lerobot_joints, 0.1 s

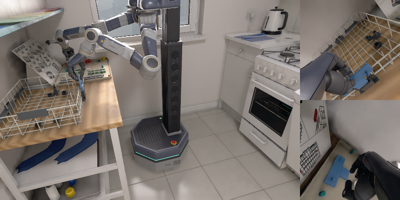R joints -22 81 91 40 -122 -72 80, 640 -311 903, 0 0 -100, -1 -100 0, 9, tips 18 30 106, 18 64 107, 6 44 74, -10 40 66, -21 39 60. L joints 69 56 -68 108 50 -81 16, 498 295 972, 3 -1 -100, -99 12 -3, 0, tips 13 -38 124, 17 -54 125, 5 -52 126, -12 -49 120, -27 -50 110. Torso joints 579. Base. Camera 340 1257 1328, -19 -85 -50, -97 25 -6
{"right_j1.pos": -21.7, "right_j2.pos": 80.6, "right_j3.pos": 91.2, "right_j4.pos": 40.2, "right_j5.pos": -121.6, "right_j6.pos": -72.3, "right_j7.pos": 80.0, "right_grip.pos": 9, "right_thumb_x.pos": 17.6, "right_thumb_y.pos": 30.1, "right_thumb_z.pos": 106.5, "right_index_x.pos": 18.0, "right_index_y.pos": 63.8, "right_index_z.pos": 107.5, "right_middle_x.pos": 6.4, "right_middle_y.pos": 43.6, "right_middle_z.pos": 74.0, "right_ring_x.pos": -10.1, "right_ring_y.pos": 40.4, "right_ring_z.pos": 65.8, "right_little_x.pos": -21.0, "right_little_y.pos": 38.7, "right_little_z.pos": 59.9, "left_j1.pos": 69.4, "left_j2.pos": 56.1, "left_j3.pos": -67.5, "left_j4.pos": 108.3, "left_j5.pos": 49.7, "left_j6.pos": -81.1, "left_j7.pos": 15.6, "left_grip.pos": 0, "left_thumb_x.pos": 13.2, "left_thumb_y.pos": -38.0, "left_thumb_z.pos": 123.7, "left_index_x.pos": 17.5, "left_index_y.pos": -54.1, "left_index_z.pos": 125.1, "left_middle_x.pos": 4.7, "left_middle_y.pos": -52.1, "left_middle_z.pos": 125.8, "left_ring_x.pos": -12.0, "left_ring_y.pos": -49.3, "left_ring_z.pos": 119.6, "left_little_x.pos": -27.4, "left_little_y.pos": -49.7, "left_little_z.pos": 109.6, "t1.pos": 579.1, "forward.pos": 0.0, "left.pos": 0.0, "turn_left.pos": 0.0}

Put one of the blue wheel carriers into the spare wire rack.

{"right_j1.pos": -21.7, "right_j2.pos": 80.6, "right_j3.pos": 91.2, "right_j4.pos": 40.2, "right_j5.pos": -121.6, "right_j6.pos": -72.3, "right_j7.pos": 80.0, "right_grip.pos": 9, "right_thumb_x.pos": 17.6, "right_thumb_y.pos": 30.0, "right_thumb_z.pos": 106.5, "right_index_x.pos": 18.0, "right_index_y.pos": 63.7, "right_index_z.pos": 107.4, "right_middle_x.pos": 6.4, "right_middle_y.pos": 43.5, "right_middle_z.pos": 73.4, "right_ring_x.pos": -10.1, "right_ring_y.pos": 40.4, "right_ring_z.pos": 65.8, "right_little_x.pos": -20.7, "right_little_y.pos": 38.6, "right_little_z.pos": 60.0, "left_j1.pos": 69.7, "left_j2.pos": 55.1, "left_j3.pos": -67.7, "left_j4.pos": 108.1, "left_j5.pos": 49.4, "left_j6.pos": -80.4, "left_j7.pos": 15.9, "left_grip.pos": 0, "left_thumb_x.pos": 16.5, "left_thumb_y.pos": -67.2, "left_thumb_z.pos": 110.0, "left_index_x.pos": 19.4, "left_index_y.pos": -39.2, "left_index_z.pos": 118.3, "left_middle_x.pos": 4.9, "left_middle_y.pos": -45.8, "left_middle_z.pos": 122.9, "left_ring_x.pos": -11.5, "left_ring_y.pos": -46.3, "left_ring_z.pos": 117.9, "left_little_x.pos": -27.3, "left_little_y.pos": -49.7, "left_little_z.pos": 109.6, "t1.pos": 579.1, "forward.pos": -0.2, "left.pos": 0.1, "turn_left.pos": 0.0}
